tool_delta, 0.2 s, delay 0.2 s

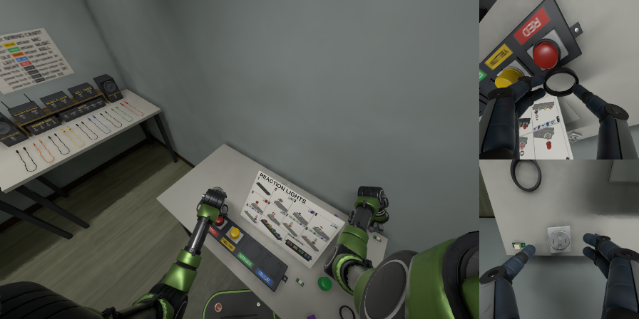R 593 867 328, 0 100 0, -84 0 54, 74, tips 0 -46 146, 12 45 147, -12 45 147. L -90 850 412, 13 99 3, -21 0 98, 42, tips 0 30 145, 12 -30 146, -12 -28 147. Base. Camera 969, 0 75 66, 100 0 0

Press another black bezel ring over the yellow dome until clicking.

R501500500500500500501t500500500i500500500m500500500 L501500500500500500498t500499500i500502500m500500500 B487473534
